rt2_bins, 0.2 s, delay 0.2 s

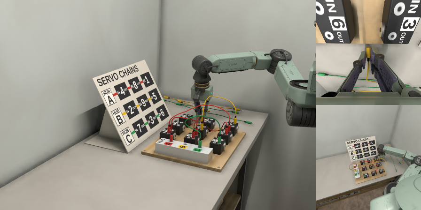R 651 -127 40, 0 -20 -98, 100 0 0, 11. Base. Camera 175 1448 604, 38 -87 -30, -91 -41 3

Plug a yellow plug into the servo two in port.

0 128 132 131 138 128 128 239 128 128 128
